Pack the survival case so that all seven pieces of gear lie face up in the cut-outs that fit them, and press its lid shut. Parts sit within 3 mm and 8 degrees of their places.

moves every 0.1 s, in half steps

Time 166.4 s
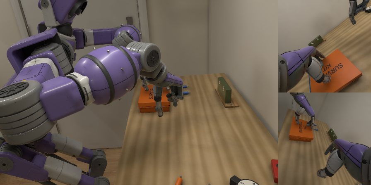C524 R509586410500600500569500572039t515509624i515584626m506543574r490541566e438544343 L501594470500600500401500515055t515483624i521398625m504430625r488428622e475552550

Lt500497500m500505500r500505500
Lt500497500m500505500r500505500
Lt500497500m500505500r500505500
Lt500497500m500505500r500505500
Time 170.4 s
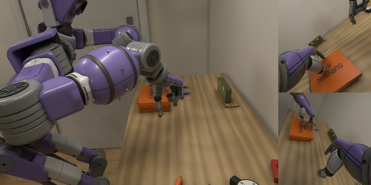C524 R509586410500600500569500572039t515509624i515584626m506543574r490541566e438544343 L501594470500600500401500515011t516454624i521404626m504451625r487435621e475552550

Li500503500r500505500
Li500505500r500505500
L498502501i500505500r500505500
L496502499t499501500r500505500
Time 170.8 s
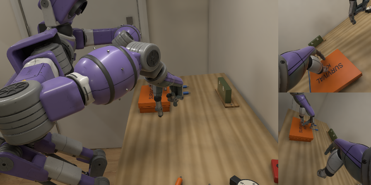C524 R509586410500600500569500572039t515509624i515584626m506543574r490541566e438544343 L501594470500600500401500515011t516456624i521410626m504450625r487442622e475552550

L494504500i500504500r500505500
L490506501i500505500r500505500
L489506504i500505500r500505500
L488506502i500505500
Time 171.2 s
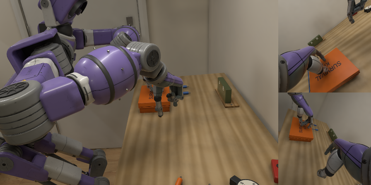C524 R509586410500600500569500572039t515509624i515584626m506543574r490541566e438544343 L500595470500600500401500515009t516456624i521415625m504450625r487447622e475552550

L494506500i500505500
L498506501i500505500
L500506500i500505500
L498506501i500505500
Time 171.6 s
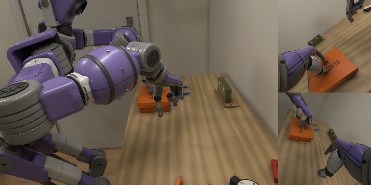C524 R509586410500600500569500572039t515509624i515584626m506543574r490541566e438544343 L498596470501600500401501515005t516456624i521421625m504450625r487449622e475553550

L498508501i500505500
L500510500501500502500i500505500
L500512500i500505500
L498514501i500506500
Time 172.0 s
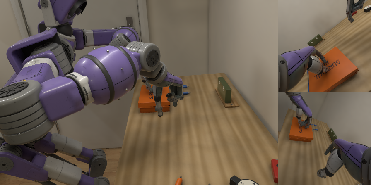C524 R509586410500600500569500572039t515509624i515584626m506543574r490541566e438544343 L499596470501600500401501515004t516456624i521424626m504450625r487449622e475553550

L498516501
L499518503
L499522503i500507499e499502503
L498524501
hold
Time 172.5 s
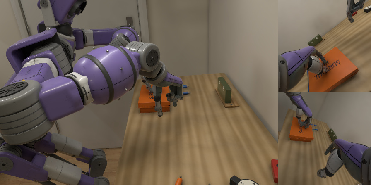C524 R509586410500600500569500572039t515509624i515584626m506543574r490541566e438544343 L498596470501600499401501515002t516456624i521428625m504450625r487449622e475553550

L501524502i500505500
L501524502i500504500
Li500504500
Li500505500
hold
Li500506500
Li500506500
Li500507499
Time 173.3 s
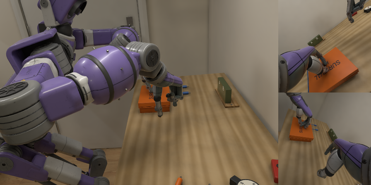C524 R509586410500600500569500572039t515509624i515584626m506543574r490541566e438544343 L499596470502600499401502515001t515457624i521434626m504450625r487449622e475553550

Li500508499
Li500508499
hold
Li500509499
L497528503i500509499
L497530503i500510499
Li500511498
L494532502i500512498
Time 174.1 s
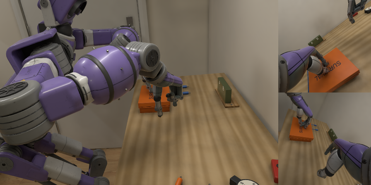C524 R509586410500600500569500572039t515509624i515584626m506543574r490541566e438544343 L500596470503600498401503514001t516459625i521437627m504450625r487449622e474553551

L494534502i500512498
L494536502t500487496i499513496m500503499
L492536500t503471487i499521491m501507496
L490536501t505461477i498528486m501511494
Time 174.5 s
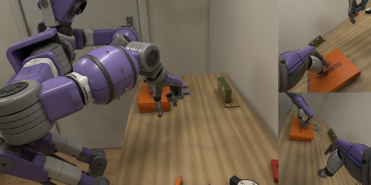C524 R509586410500600500569500572039t515509624i515584626m506543574r490541566e438544343 L500596470504600498401504514000t516451623i521441627m504451625r487449622e474553551

Lt504467478i498528486
Lt505470480i497526488m501509495
hold
Lt505473482
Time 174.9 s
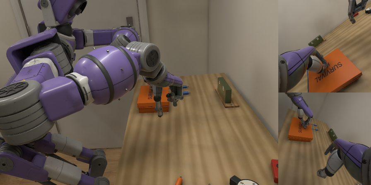C524 R509586410500600500569500572039t515509624i515584626m506543574r490541566e438544343 L500596470504600498401504514000t515445620i522443626m504456622r487449622e474553550

Lt505475483i497525488m501504498
Lt505477485i497525489m501502499
hold
hold
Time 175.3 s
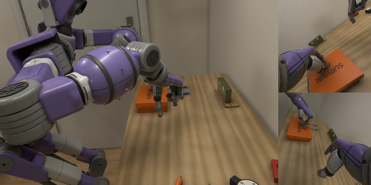C524 R509586410500600500569500572039t515509624i515584626m506543574r490541566e438544343 L500597470503600498401504514000t514441618i523447625m504458621r487449622e474553550

Lt505478485i496520490m501503498
Lt505478485
L490530501
L490526501i496520490
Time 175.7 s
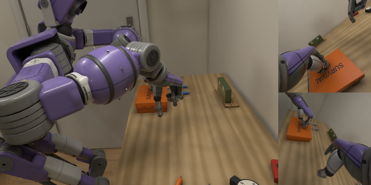C524 R509586410500600500569500572039t515509624i515584626m506543574r490541566e438544343 L500597470503600499401503514000t516441618i524448624m505459619r487449622e474553550

L492522500
L494516500
L498512501
L498506501
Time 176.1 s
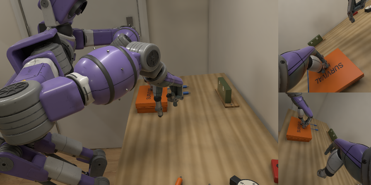C524 R509586410500600500569500572039t515509624i515584626m506543574r490541566e438544343 L500597470501600499401501515000t516441618i523447625m505460619r487449622e475553550

L500500500
L500494500i496521489
L500486500
L500482500
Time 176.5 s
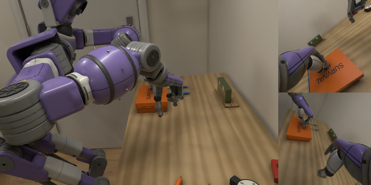C524 R509586410500600500569500572039t515509624i515584626m506543574r490541566e438544343 L500595470500600500401500515000t516441618i523447625m505459619r487449622e475552550

L500484500
L500490500
hold
L500498500
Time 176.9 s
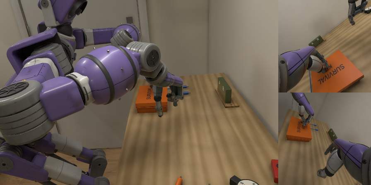C524 R509586410500600500569500572039t515509624i515584626m506543574r490541566e438544343 L500593470500600500401500515000t516441618i524448624m505459619r487449622e475551550

hold
hold
hold
Lt503487492i496514494m500497502r500493502
L500502500t500522508i498487502m499472508r498466503
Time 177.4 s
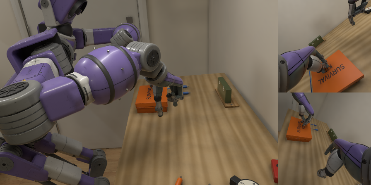C524 R509586410500600500569500572039t515509624i515584626m506543574r490541566e438544343 L500592470500600500401500515000t515441618i523447625m505459619r487446623e475550550

Lt500571504i500453499m500440505r496438494
L499502498500498500500t501586496i500434489m500418495r500440489
L497502497t500580493i499443488m499428493r503462488
L497502497500498500500t498537486i498471488
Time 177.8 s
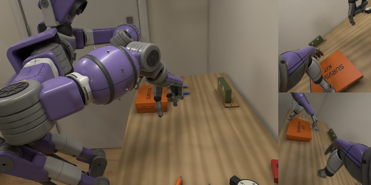C524 R509586410500600500569500572039t515509624i515584626m506543574r490541566e438544343 L499593470500600500401500514096t517523617i522383617m505381617r487382614e475551549

Lt499512493i498490494r502492495
L499502498500498500500r500495497
L499502498
L497502497500498500500
